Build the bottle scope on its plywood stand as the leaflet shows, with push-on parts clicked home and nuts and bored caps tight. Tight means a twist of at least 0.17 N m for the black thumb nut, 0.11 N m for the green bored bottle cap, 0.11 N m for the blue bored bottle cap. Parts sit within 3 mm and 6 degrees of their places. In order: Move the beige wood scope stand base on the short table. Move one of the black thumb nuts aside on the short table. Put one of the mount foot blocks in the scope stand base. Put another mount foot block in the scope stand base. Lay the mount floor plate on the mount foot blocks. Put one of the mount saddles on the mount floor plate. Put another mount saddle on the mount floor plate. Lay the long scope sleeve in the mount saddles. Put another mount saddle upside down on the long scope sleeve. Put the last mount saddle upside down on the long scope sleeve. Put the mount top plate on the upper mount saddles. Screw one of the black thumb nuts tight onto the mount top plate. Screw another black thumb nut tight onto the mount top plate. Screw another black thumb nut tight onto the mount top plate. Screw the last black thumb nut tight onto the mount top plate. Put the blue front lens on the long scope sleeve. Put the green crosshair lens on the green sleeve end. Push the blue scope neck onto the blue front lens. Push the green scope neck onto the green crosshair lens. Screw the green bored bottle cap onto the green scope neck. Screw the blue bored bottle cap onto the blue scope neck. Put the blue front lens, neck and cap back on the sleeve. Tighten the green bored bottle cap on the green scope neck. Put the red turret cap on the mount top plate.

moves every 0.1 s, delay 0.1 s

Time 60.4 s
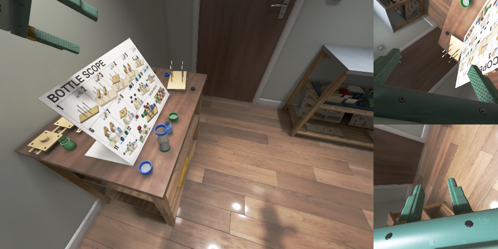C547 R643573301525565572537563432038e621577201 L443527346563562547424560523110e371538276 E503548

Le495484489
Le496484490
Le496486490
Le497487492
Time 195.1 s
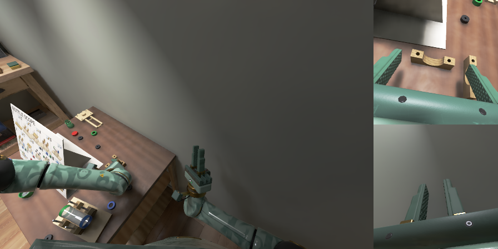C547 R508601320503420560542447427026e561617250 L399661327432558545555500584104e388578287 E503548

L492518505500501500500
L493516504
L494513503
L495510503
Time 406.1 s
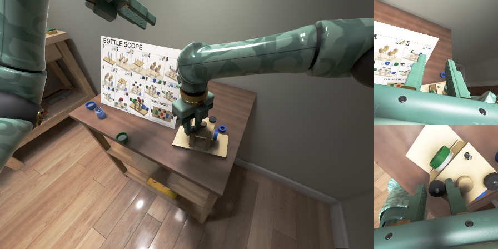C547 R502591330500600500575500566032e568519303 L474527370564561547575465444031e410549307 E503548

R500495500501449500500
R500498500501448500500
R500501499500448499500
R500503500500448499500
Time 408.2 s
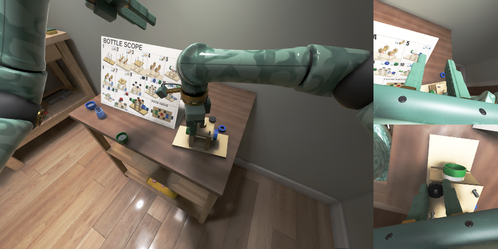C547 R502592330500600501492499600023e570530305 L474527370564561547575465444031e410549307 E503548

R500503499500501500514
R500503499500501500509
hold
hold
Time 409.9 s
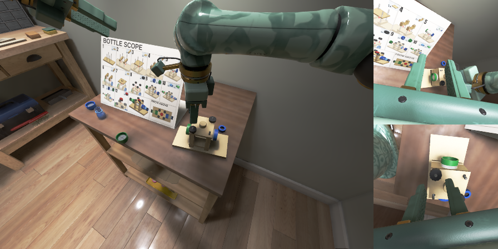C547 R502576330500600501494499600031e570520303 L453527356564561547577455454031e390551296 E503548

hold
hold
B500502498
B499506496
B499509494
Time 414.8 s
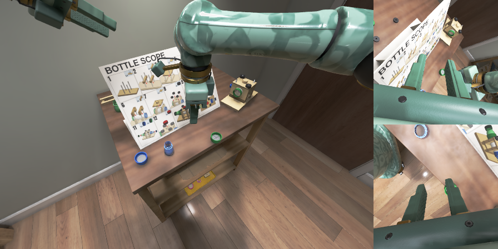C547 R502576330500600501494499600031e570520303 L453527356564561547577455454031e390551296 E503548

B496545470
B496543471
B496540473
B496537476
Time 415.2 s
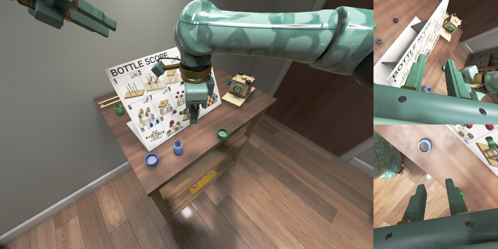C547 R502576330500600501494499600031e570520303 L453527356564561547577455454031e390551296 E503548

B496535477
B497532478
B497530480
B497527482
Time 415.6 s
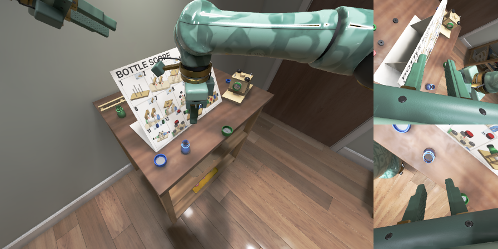C547 R502576330500600501494500600031e570520303 L453527356564561547577455454031e390551296 E503548

B497524484
B498522486
B498518488
B498515490
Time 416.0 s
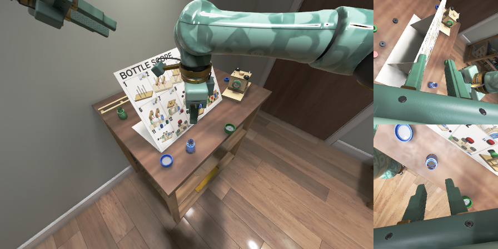C547 R502576330500600501494500600031e570520303 L453527356564561547577455454031e390551296 E503548

B499513492
B499510493
B499506495
B500503498
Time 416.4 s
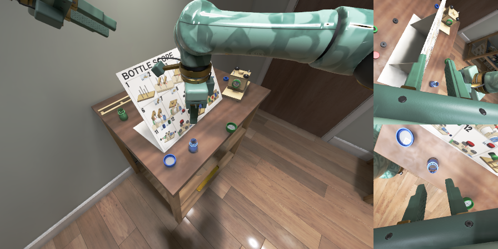C547 R502576330500600500494500600031e570520303 L453527356564561547577455454031e390551296 E503548

B500504495
B502510483
B504520467
B506529452
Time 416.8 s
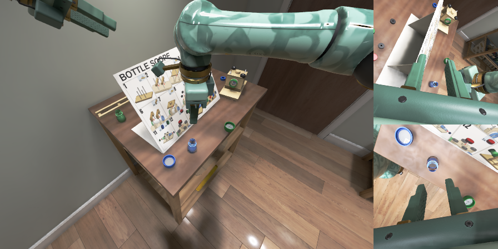C547 R502576330500600501494499600031e569520304 L453527356564561547577455454031e390551294 E503548

B508535442
B509539437
B509538438
B508534444
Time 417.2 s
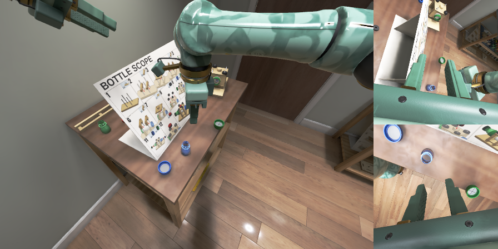C547 R502576330500600501494499600031e570520304 L453527356564561547577455454031e390551293 E503548

B506526456
L501499499 B503516473
hold
hold
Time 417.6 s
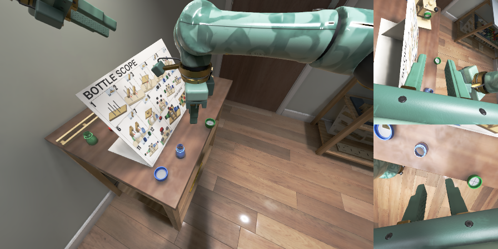C547 R502576330500600500494500600031e570520303 L453527356564561547577455454031e390551296 E503548

hold
hold
hold
hold
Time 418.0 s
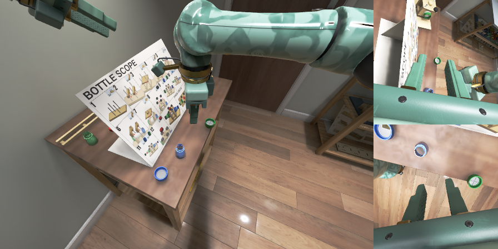C547 R502576330500600501494500600031e570520303 L453527356564561547577455454031e390551296 E503548

hold
B500504494
B499514481
B499526466
B499536452
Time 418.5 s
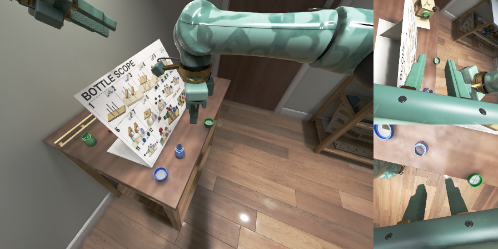C547 R502576330500600501494499600031e569520302 L453527356564561547577455454031e389551298 E503548

B498543441
B499548433
B499550431
B499548435
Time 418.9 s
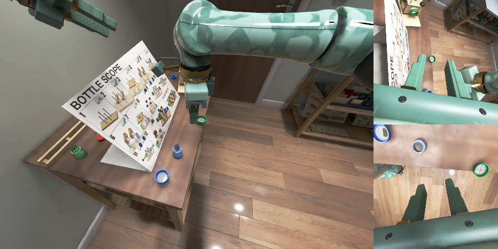C547 R502576330500600501494499600031e570520303 L453527356564561547577455454031e390551296 E503548

B499543442
B499534454
B499524468
B499511485
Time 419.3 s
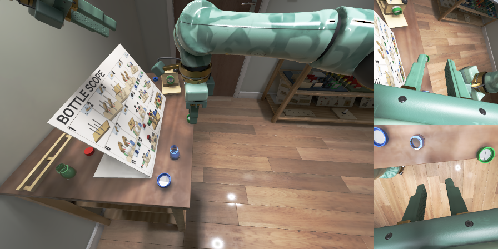C547 R502576330500600501494499600031e570520302 L453527356564561547577455454031e390551297 E503548

hold
hold
hold
hold
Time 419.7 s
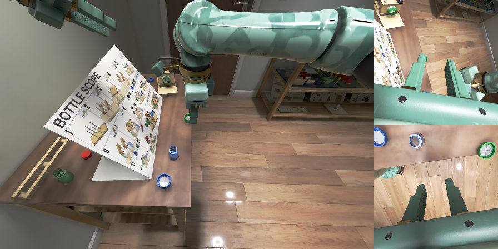C547 R502576330500600501494499600031e570520303 L453527356564561547577455454031e390551296 E503548

L496497501497497499500
L491493503493494498500
L482489506487489497500
L475486509481484496505
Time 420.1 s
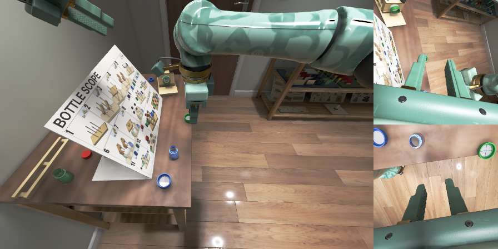C547 R502576330500600501494499600031e570520303 L451526357563562547578452460031e389549296 E503548

L471485510477480496500
L471487510476478496507
L473492509477477496500
L475497509478476496504
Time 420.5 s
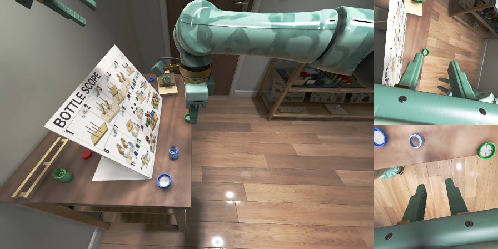C547 R502576330500600501494499600031e570520303 L439520361554573541580440501042e388534295 E503548

L476500508479475497500
L477501508479474498500
L478503507480473499500
L479507507481473500500
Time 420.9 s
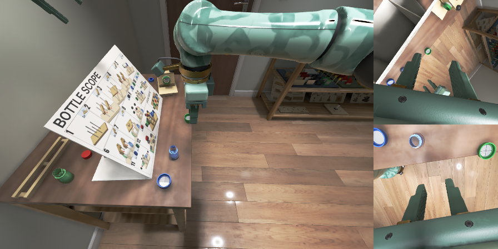C547 R502576330500600501494499600031e570520303 L428520365544583533567445549046e391523295 E503548

L481524506484472501500
L483543506487472502500
L484556505489472502500
L487560504490472503500
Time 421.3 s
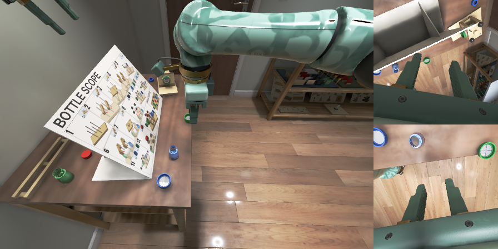C547 R502576330500600501494499600031e570520303 L420531368531591527539462584046e391522295 E503548

L488561503490472503500
L489561502490472503500
L488561502490472503500
L489561502490472503500
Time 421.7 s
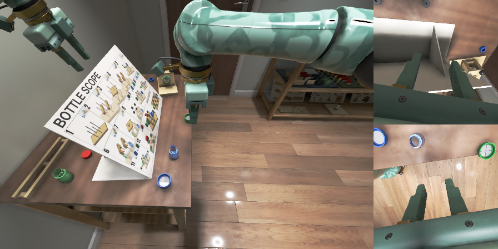C547 R502576330500600501494499600031e570520303 L414558370516596522500478598046e386532293 E503548

L489560502490472502500
L490559502490473502500
L490558501490474503500
L491552501491476503500
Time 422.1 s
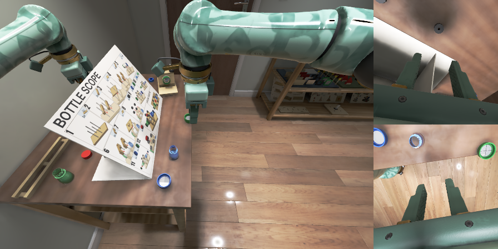C547 R502576330500600501494499600031e570520303 L408588371504600508455494589046e390543297 E503548

L493539500494482502500
L496523500496489501500
L498510500
L500502500500499500500
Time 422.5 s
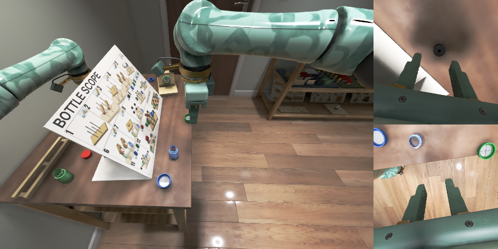C547 R502576330500600501494499600031e570520303 L406603371500600500435500576046e394547299 E503548

hold
hold
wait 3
L500499500
hold
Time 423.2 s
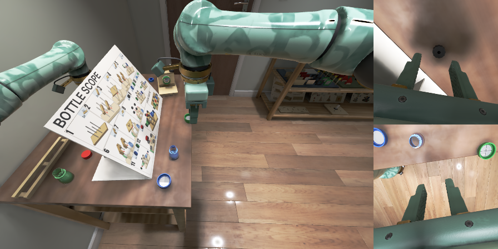C547 R502576330500600501494499600031e570520303 L406604372500600500435500576046e395548300 E503548

hold
hold
L499505500
L497511501
L496517502
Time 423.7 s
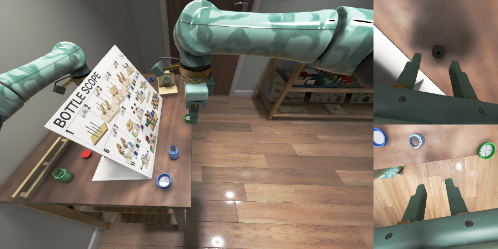C547 R502576330500600501494499600031e570520303 L405606372500600500435500576046e395548300 E503548

L496520502
L497518501
L499513501
L500511500
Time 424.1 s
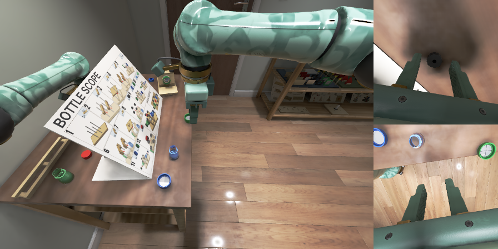C547 R502576330500600501494499600031e570520303 L404613373500600500435500576046e397552301 E503548

L500509500
L500505499
L500501499
hold
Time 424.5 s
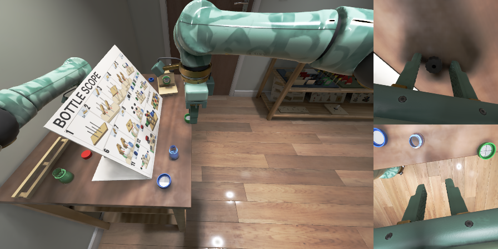C547 R502576330500600501494499600031e570520303 L404617373500600500435500576046e398554301 E503548

L500499499500500500460
L500499499500500500460
L500499500500500500462
hold
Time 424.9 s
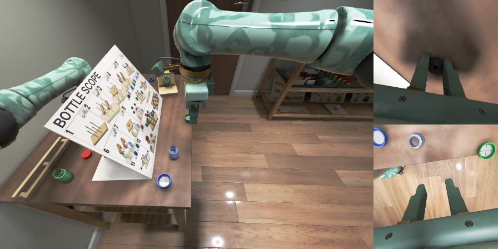C547 R502576330500600501494499600031e570520303 L404617373500600500435500576022e398554301 E503548

hold
L500494499
L500488499
L500481499
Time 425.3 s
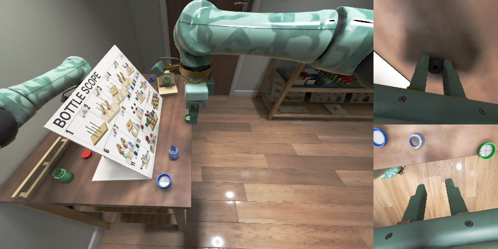C547 R502576330500600500494500600031e570520303 L404615373500600500435500576022e398553301 E503548

L500476499e496486500
L500479499
L500485499
L501492500
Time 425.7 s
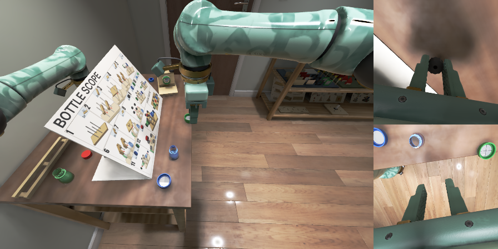C547 R502576330500600501494499600031e570520303 L404606373500600500435500576022e396548301 E503548

hold
hold
hold
L498493503502500500500
L495485509504500500500
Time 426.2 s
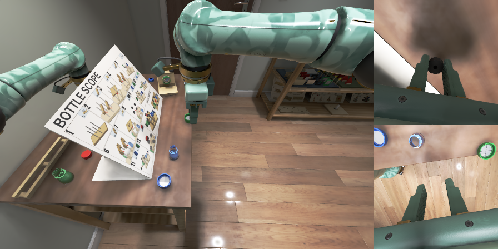C547 R502576330500600501494500600031e570520303 L404606373500600500435500576022e396548301 E503548

L491473517508500500500
L489462523511499500500
L487453527514500499500
L487449529516500499500
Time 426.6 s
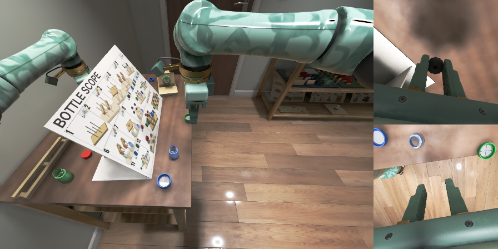C547 R502576330500600501494499600031e570520303 L400592381501599513434491575022e398541302 E503548

L489446527517500500500
L494443522519500500500
L503442511521500499500e473486482
L512442499521500499500e465488474
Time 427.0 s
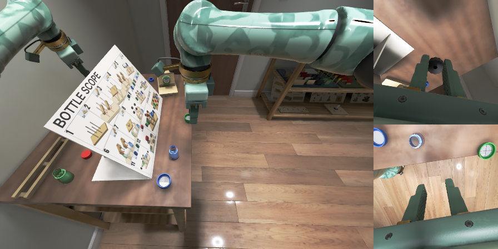C547 R502576330500600500494500600031e570520303 L396569392502592538434472570022e393533299 E503548

L519444489518500498500
L523447484515500498500
L523451483514500499500
L521456483512501499500
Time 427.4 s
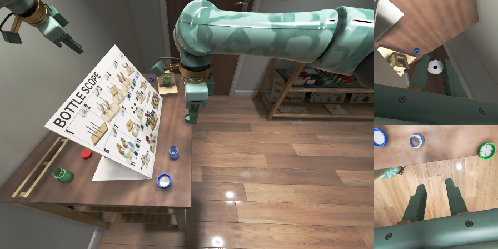C547 R502576330500600500494500600031e570520303 L403547389503580560434457561022e384530291 E503548

L516468487508501499500
L510481492505500499500
L505491497
hold
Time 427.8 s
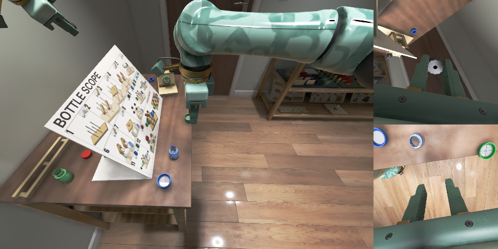C547 R502576330500600500494500600031e570520303 L410533383504571570433450555022e380528287 E503548

L500499499
hold
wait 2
B500498499
B498492499
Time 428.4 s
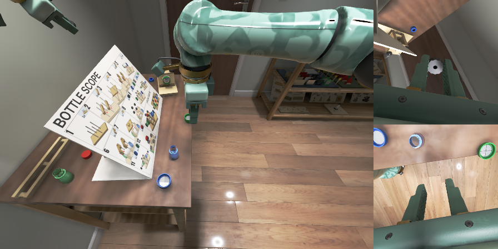C547 R502576330500600501494499600031e570520303 L411532383504571570433450555022e381527287 E503548

B497484500
B495475501
B493466501
B492458502
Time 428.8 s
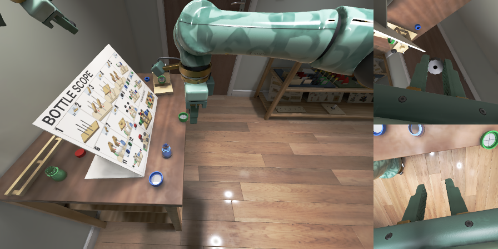C547 R503576330500600500494500600031e568520303 L411533383504571570433450555022e379527287 E503548

B491452502
B490447501
B489442501
B489439502
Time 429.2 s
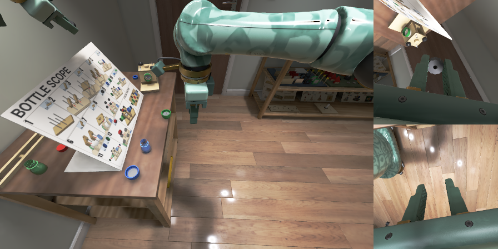C547 R502576330500600500494500600031e570520303 L411532383504571570433450555022e381527287 E503548

B488437502
B488436502
B488437502
B488439501
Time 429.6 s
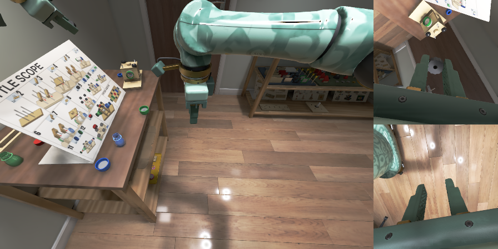C547 R502576330500600501494499600031e566520304 L411532383504571570433450555022e377527288 E503548

B489442501
B490446502
B491453501
B492459501
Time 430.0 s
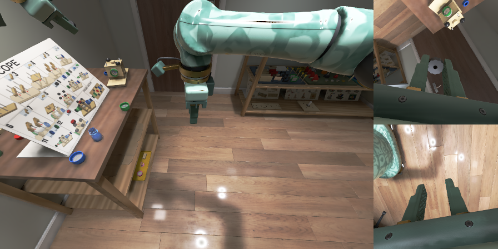C547 R502576330500600501494499600031e567520304 L411532383504571570433449555022e377527288 E503548

B494467501
B495475501
B497483500
hold
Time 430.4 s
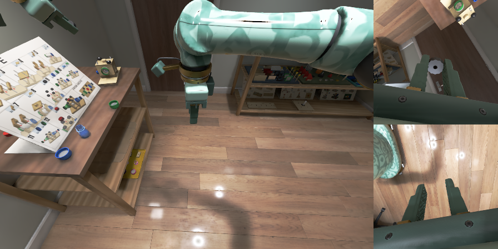C547 R502576330500600501493499600031e569520303 L411532383504571570433449555022e379527287 E503548

hold
L498500500 B501500500
B502500501
B504500500
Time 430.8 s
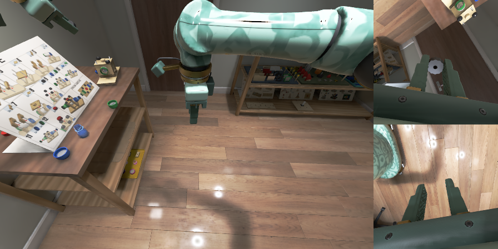C547 R502576330500600501494499600031e570520303 L411532383504571570433450555022e381527287 E503548

B505501500
B506501500
B507501500
B508501500
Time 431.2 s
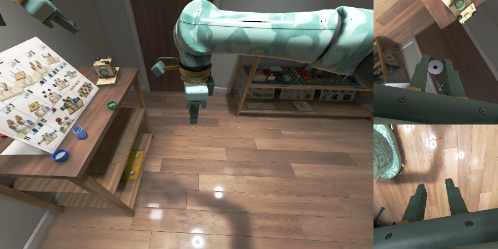C547 R502576330500600501494499600031e570520303 L411532383504571570433450555022e381527287 E503548

B509501500
B510501501
B511501501
B513501500
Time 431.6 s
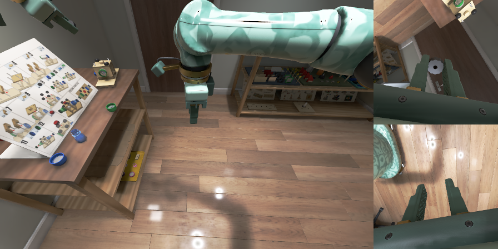C547 R502576330500600501494499600031e570520302 L411532383504571570433450555022e381527286 E503548

B513501500
B514501500
B515501500
B516501500
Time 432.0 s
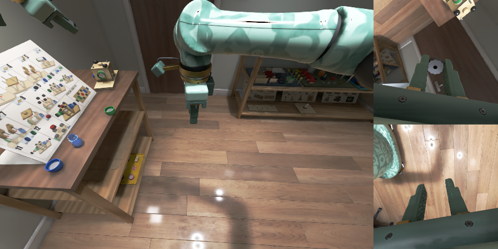C547 R502576330500600501494499600031e570520303 L411532383504571570433450555022e381527287 E503548

B516501500
B517501501
B518501501
B519502500
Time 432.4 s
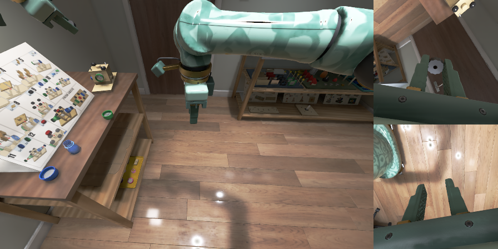C547 R502576330500600501494499600031e570520302 L411532383504571570433450555022e381527286 E503548

B520502500
B520501500
B520501500
B520502501
